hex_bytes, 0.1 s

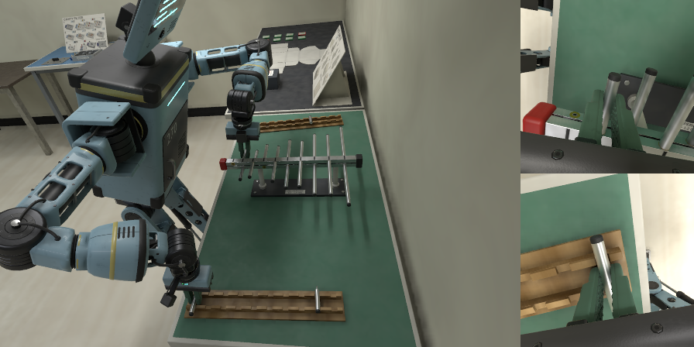R -271 781 493, -9 100 2, -99 -9 9, 10. L -139 680 992, -8 100 1, 99 8 -13, 10. Base. Camera 808, -8 61 79, 99 12 0

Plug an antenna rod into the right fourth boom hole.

800800800800800800FFF806803800800800800FEE800800800
